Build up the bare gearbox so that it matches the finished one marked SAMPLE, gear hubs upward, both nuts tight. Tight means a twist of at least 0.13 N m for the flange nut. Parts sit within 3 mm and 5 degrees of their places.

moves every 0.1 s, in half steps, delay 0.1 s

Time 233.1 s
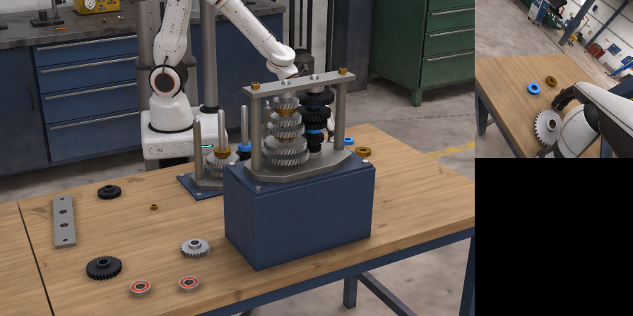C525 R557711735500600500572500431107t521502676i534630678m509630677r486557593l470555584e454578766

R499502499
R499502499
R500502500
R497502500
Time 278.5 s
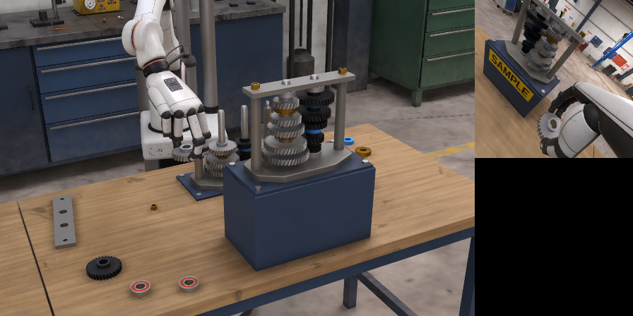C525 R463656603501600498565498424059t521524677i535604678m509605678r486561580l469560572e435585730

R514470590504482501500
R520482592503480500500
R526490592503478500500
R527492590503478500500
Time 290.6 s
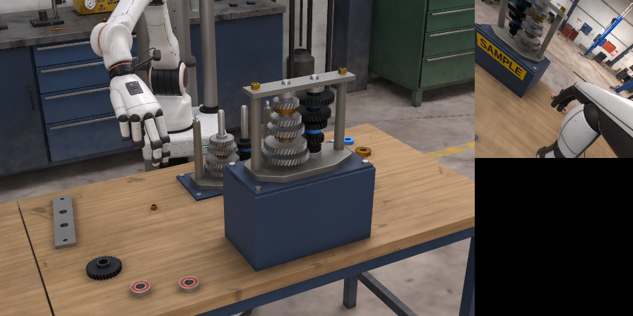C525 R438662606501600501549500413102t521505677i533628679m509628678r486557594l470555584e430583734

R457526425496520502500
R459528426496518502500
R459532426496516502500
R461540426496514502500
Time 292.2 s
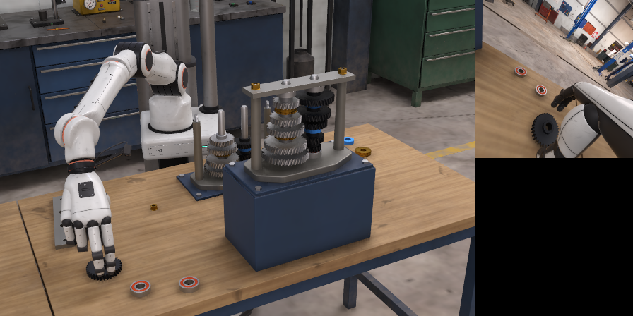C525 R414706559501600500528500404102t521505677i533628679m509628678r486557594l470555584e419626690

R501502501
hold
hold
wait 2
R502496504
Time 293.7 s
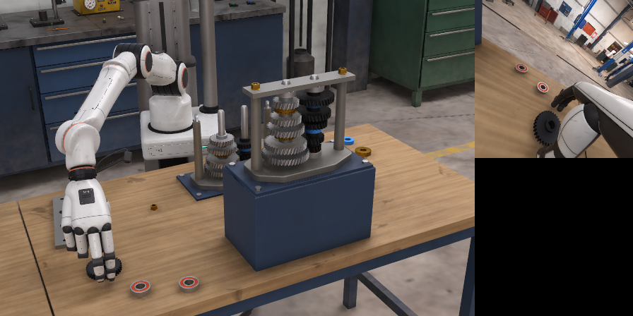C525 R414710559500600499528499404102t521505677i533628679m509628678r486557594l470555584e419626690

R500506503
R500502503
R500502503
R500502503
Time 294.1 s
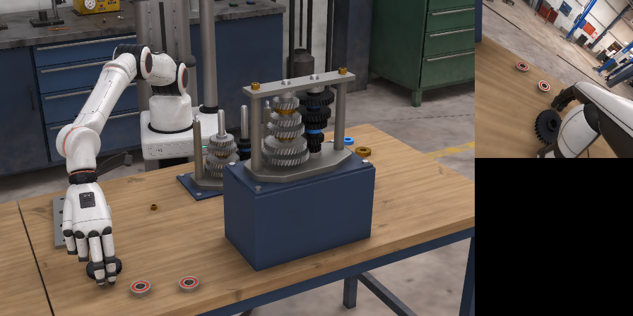C525 R414712559500600499528499404102t521505677i533628679m509628678r486557594l470555584e419627689

R500502503
R500502503
hold
R500502503503500500500
hold
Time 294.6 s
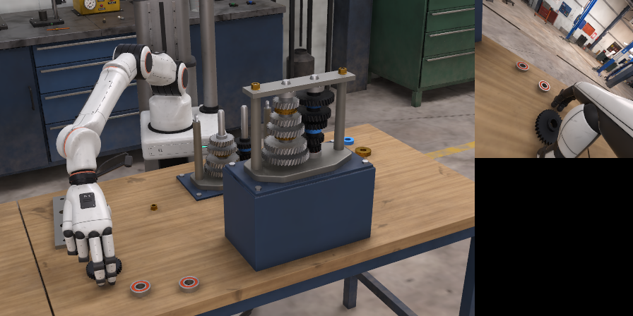C525 R414712559500600499528499404102t521505677i533628679m509628678r486557594l470555584e419627690

R500504503
Rm501500500
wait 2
Rt500505500i500497500m500494500
R502502504t500511500i500491499m500489500
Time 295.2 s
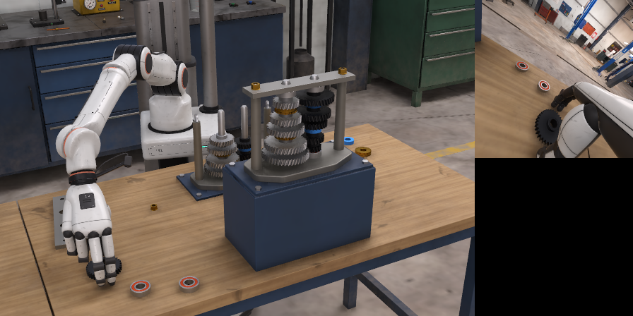C525 R414712559500600499528499404102t521505677i533628679m509628678r486557594l470555584e419627689

Rt500511500i500490499m500488500
Rt500511500i500489500m500488500
Rt500510500i500488500m500488500
R501500501t500510500i500489500m500495500
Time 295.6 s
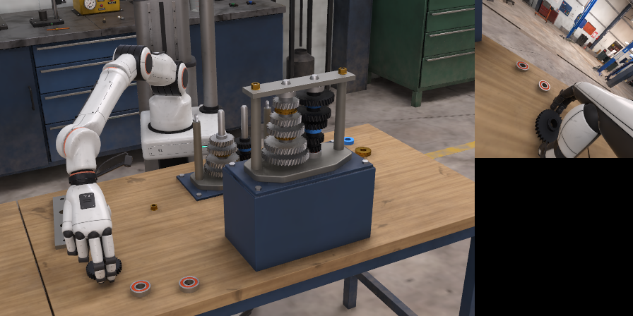C525 R414712559500600500528500404080t521515677i533617678m509616678r486557594l470555584e419628689

Rt500498500i501500500m500501500
Rt501512499i500496500m499494499r500500498l500500499
Rt502527496i499489498m499487497r500500496l500500496
Rt503538493i498482498m499481496r500500496l501501496
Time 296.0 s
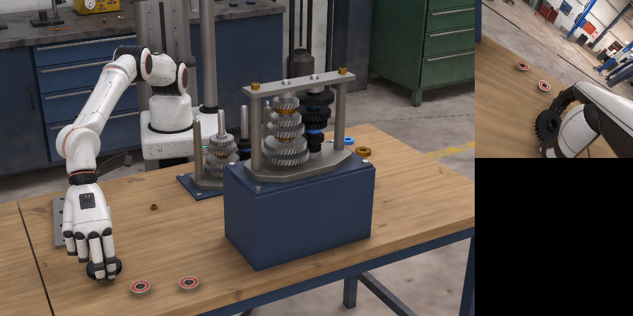C525 R414712559500600500528500404073t521518677i534612678m509613678r486557593l470555584e419628689

Rr500500496l501501496
R500496503t503539492i498480497m500479495r500500496l501501496
Rm500480495r500500496
R500492503r500501496l500501497
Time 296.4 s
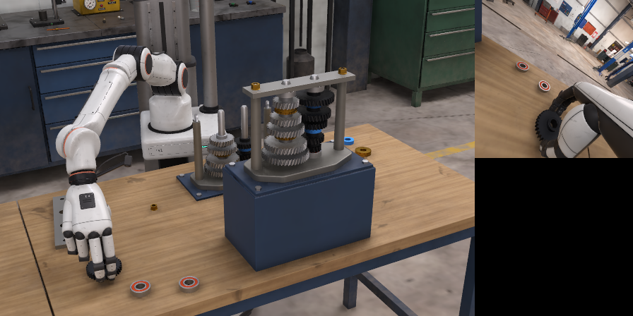C525 R414712559501600500528500404070t521520677i534610678m509611678r486557588l470556579e419628689

R500486503t502538492r500501496l500501497
R500476503
R500462503t502536493i498482497m500481496r499501497l500501497
R502450507
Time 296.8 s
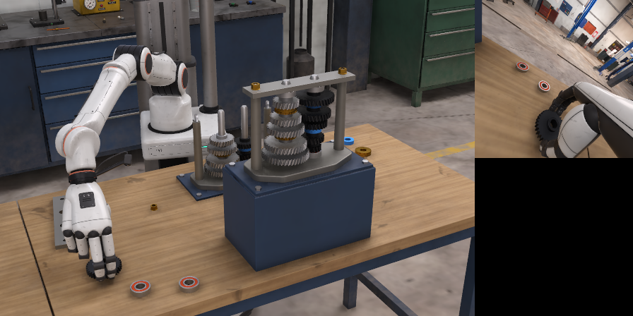C525 R414711559501600500528500404070t521520677i534610678m509611678r486558583l470558575e419627689

R505436512t502534493i498483497m500482495r499502498l500501498
R509424524t502533494m499483495r500502498l500501499
R514418539t502532494i498484497
R520422553m500483496r500502499
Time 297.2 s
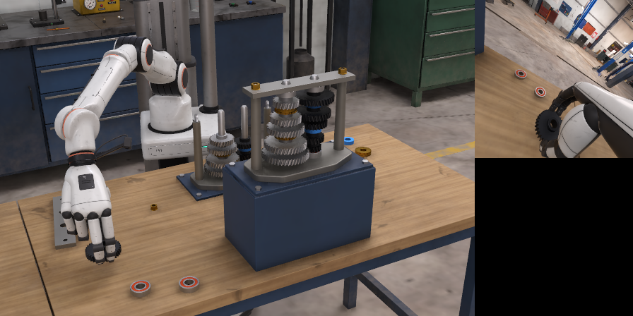C525 R415699561501600500528500404070t521520677i534610678m509611678r486560580l469559572e420620693

R524428561
R525432568
R527434569501498501500
R528436571503494500500
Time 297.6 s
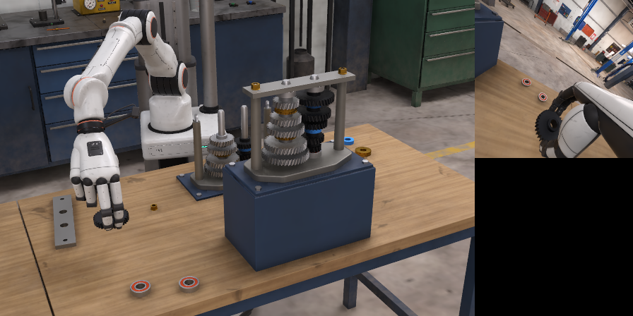C525 R420684574500600499527499404070t521519677i534610678m509611678r486561580l469559572e423603706

R528440571503488500500
R530444572503486500500
R533450574503486500500
R536456577503484500500
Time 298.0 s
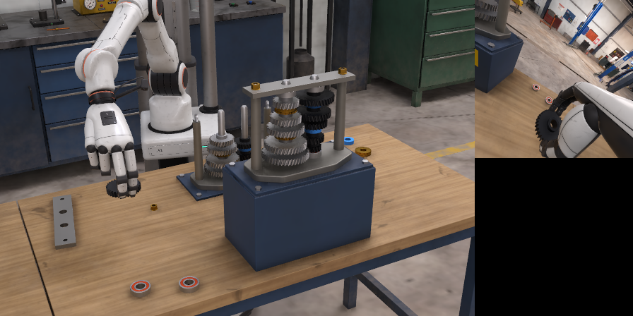C525 R426671589500600498534499406070t521519677i534610678m509611678r486561580l469559572e426590720

R537460578503482500500
R539460580504480498500
R539462580504480498500
R539464577503480500500
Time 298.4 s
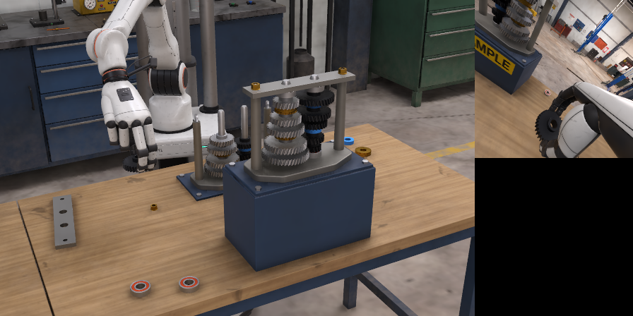C525 R434663605500600498546499411070t521519677i534610678m509611678r486561580l469559572e429582735

R540464578503480500500
R542464580504478498500
R540464581504478498500
R540466578504478498500
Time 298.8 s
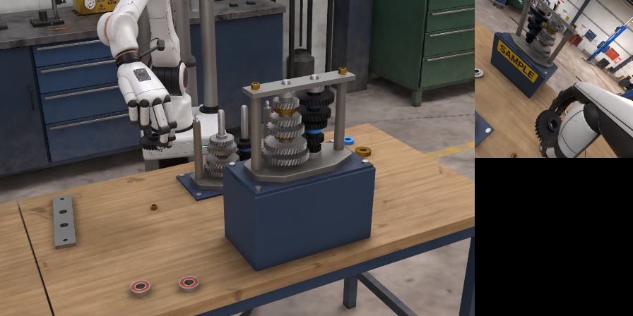C525 R443656622500600498559499419070t521519677i534610678m509611678r486561580l469559572e432578749

R540466578504478498500
R544468577503478500500
R549472575503478500500
R556478573504478498500
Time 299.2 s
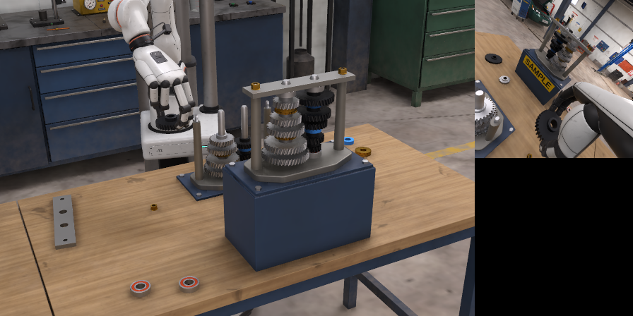C525 R452650639500600498571499430070t521519677i534610678m509611678r486561580l469559572e433576762

R562486568504480498500
R568490565503480500500
R570492562503480500500
R569494558503482497500
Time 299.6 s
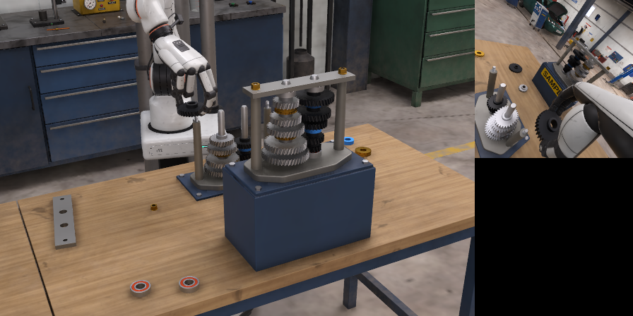C525 R466647654499600499581500441070t521519677i534610678m509611678r486561580l469559572e434576773

R570496559503484497500
R570496559501484499500
R570496559501484499500
R567498557503488497500
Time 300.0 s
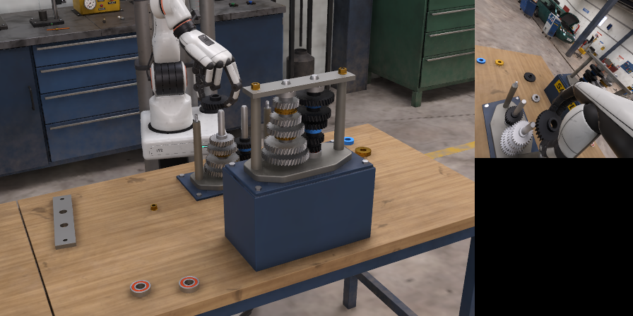C525 R481647667499600499588500452070t521519677i534610678m509611678r486561580l469559572e432576780

R563500553503490497500
R554506545501494499500
R543512536
R528518525
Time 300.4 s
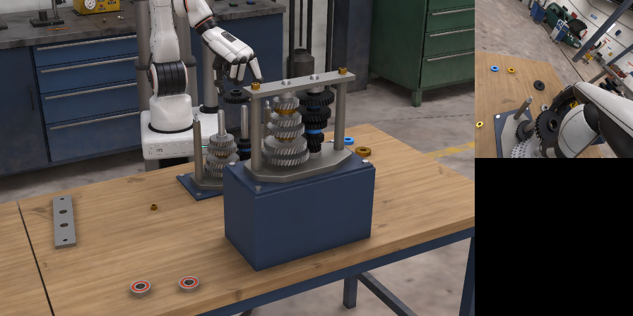C525 R495648678499600500591501459070t521519677i534610678m509611678r486561580l469559572e428577784

R513520512
R503514505
hold
R499498501
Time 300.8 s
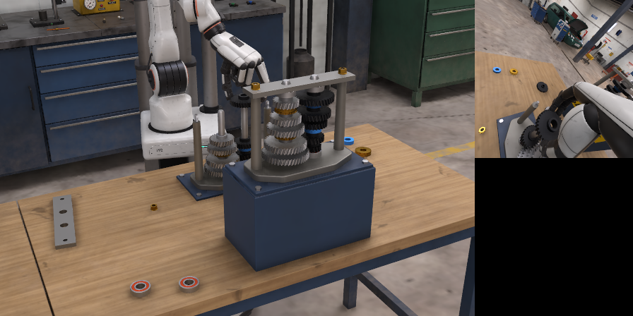C525 R500653681499600500591501459070t521519677i534610678m509611678r486561580l469559572e427577785

hold
hold
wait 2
R497496497
hold
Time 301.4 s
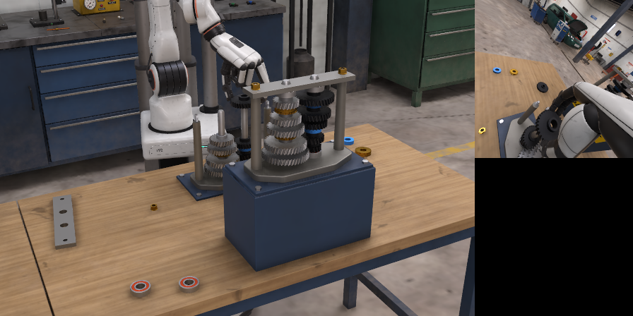C525 R500653682500600500591500459070t521519677i534610678m509611678r486561580l469559572e427577785

hold
hold
R497498503499498499500
R497502503
R497506503
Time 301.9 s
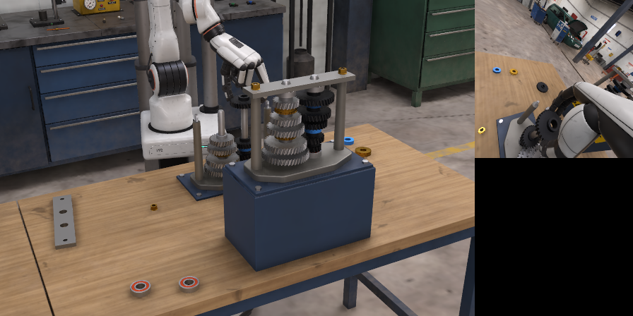C525 R499653681500600500591500460070t521519677i534610678m509611678r486561580l469559572e427577785

R499506501
R499504501
R499504501
R499506501
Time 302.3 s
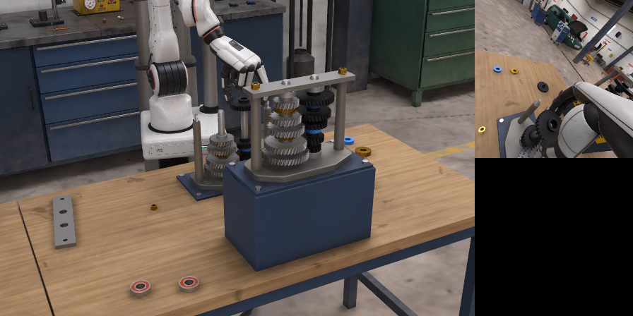C525 R499655682500600500592500460070t521519677i534610678m509611678r486561580l469559572e427577785

R499506501
R497504500
R497504500
R499506501
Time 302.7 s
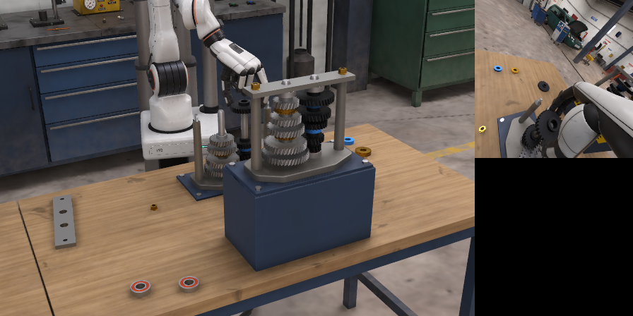C525 R499658682500600500592500460070t521519677i534610678m509611678r486561580l469559572e427577785

R500506500
R500506500
R497504500t501532494i498485498
R497506500
